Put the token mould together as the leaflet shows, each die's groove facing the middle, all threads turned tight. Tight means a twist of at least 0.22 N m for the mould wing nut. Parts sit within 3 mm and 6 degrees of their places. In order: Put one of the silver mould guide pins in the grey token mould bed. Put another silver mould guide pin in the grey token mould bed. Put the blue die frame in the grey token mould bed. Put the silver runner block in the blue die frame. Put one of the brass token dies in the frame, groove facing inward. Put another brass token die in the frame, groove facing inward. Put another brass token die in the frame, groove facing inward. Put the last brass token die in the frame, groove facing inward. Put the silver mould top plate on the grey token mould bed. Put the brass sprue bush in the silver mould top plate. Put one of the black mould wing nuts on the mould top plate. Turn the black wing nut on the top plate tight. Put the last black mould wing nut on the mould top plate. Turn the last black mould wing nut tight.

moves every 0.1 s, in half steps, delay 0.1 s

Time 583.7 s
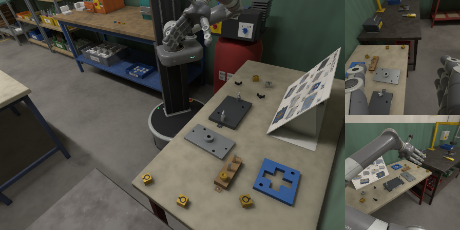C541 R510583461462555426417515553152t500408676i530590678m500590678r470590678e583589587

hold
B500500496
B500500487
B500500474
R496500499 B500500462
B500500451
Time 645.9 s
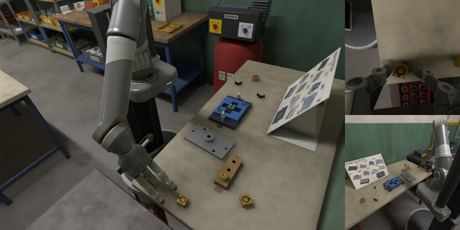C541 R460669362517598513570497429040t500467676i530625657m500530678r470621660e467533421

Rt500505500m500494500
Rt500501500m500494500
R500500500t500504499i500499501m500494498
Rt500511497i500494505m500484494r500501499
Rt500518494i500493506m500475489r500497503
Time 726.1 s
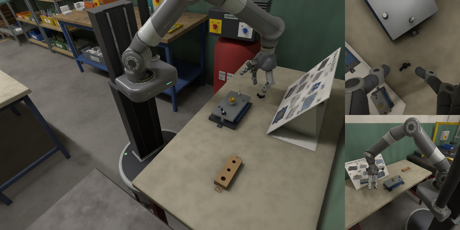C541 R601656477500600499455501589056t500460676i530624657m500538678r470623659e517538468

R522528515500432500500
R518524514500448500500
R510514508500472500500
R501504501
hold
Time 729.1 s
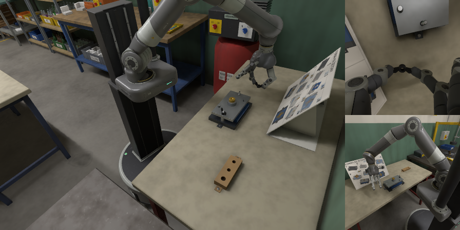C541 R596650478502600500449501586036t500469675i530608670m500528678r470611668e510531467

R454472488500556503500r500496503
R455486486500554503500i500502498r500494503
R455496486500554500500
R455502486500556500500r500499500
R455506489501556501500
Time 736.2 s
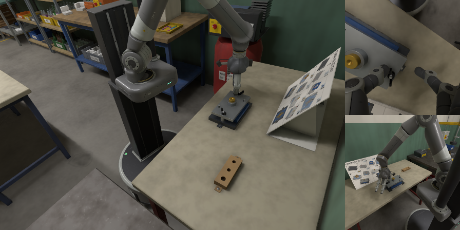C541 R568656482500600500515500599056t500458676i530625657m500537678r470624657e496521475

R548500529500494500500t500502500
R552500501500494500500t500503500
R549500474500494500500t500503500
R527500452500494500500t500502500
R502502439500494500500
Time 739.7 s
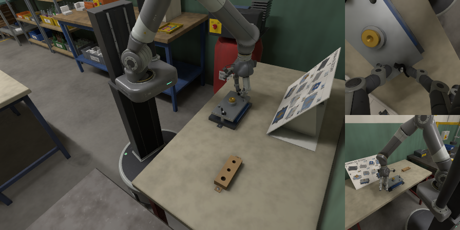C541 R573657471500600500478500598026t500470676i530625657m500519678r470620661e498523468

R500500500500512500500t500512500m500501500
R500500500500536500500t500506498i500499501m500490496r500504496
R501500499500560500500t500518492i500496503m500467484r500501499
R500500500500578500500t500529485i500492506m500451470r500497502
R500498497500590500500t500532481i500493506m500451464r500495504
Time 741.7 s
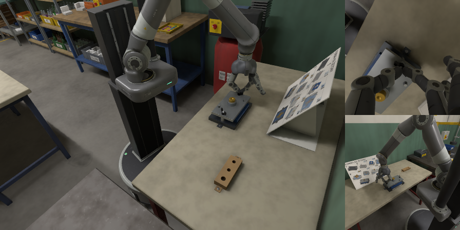C541 R574654471500600500600500494001t500484672i530599674m500508675r470605672e498521481

R480438502506514500500t500473504i500518489m500532503
R469434498510522499500i500515489
R457430501514530498500i500505495
R449428503516534497500i500507494r500504496
R446428503517536495500i500505496r500503497
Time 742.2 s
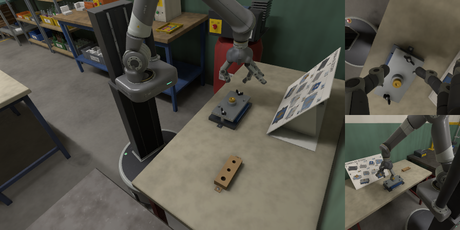C541 R564636472504599510596499471058t500458676i530616664m500540678r470622659e480513480

R452434503516534497500r500503497
R459444502513528496500i500505496r500504496
R473464503509518498500i500505496
R489486502i500504496
R500498500
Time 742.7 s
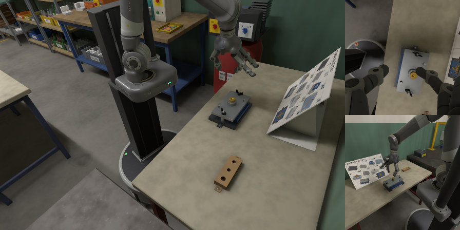C541 R555623473511598518587499451059t500458676i530621660m500540678r470622659e463509480

Ri500504496
Ri500503497
hold
hold
Ri500503497
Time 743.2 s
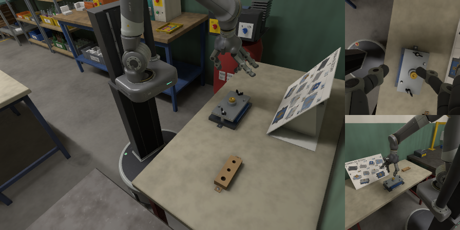C541 R555623472511598518587500451059t500458676i530620661m500540678r470622659e463509480

hold
Ri500503497
Ri500503497
Ri500506494
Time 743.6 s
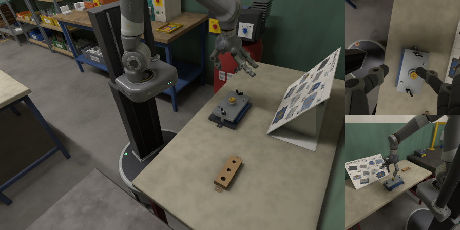C541 R555623472511598518587500451059t500458676i530618663m500540678r470622659e463509480

done
